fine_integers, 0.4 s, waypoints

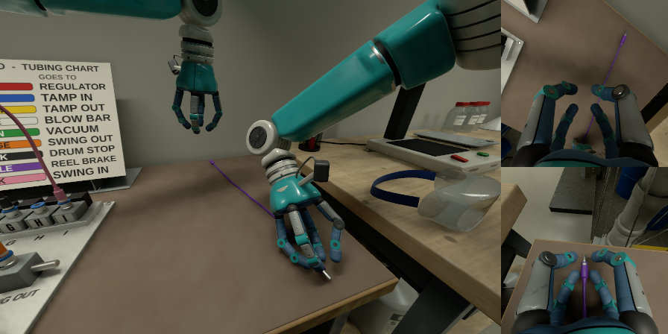R 338 -103 20, -70 -31 -64, 13 83 -54, 28, tips 0 -22 123, 22 0 123, 0 19 122, -19 0 122. L 565 122 173, 13 16 -98, 99 9 14, 32, tips 0 22 123, 23 0 123, 0 -23 123, -23 0 123. Base. Head 0 25. Camera 168 0 251, 91 0 -42, 0 -100 0
33809,-10256,2029,-4365,-23085,6193,2799,0,-2208,12300,2236,0,12280,0,1931,12181,-1945,0,12178,56454,12162,17346,-20890,-23109,-3178,3187,0,2219,12334,2270,0,12324,0,-2308,12288,-2267,0,12318,0,0,0,-13,4379

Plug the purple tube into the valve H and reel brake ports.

33800,-10259,1602,-4362,-23051,6209,1828,0,-1344,12300,1572,0,12287,0,1872,12301,-1978,0,12299,56532,12141,17377,-20890,-23104,-3171,3184,0,2163,12361,2278,0,12320,0,-2290,12286,-2258,0,12322,-9,0,0,-13,4379
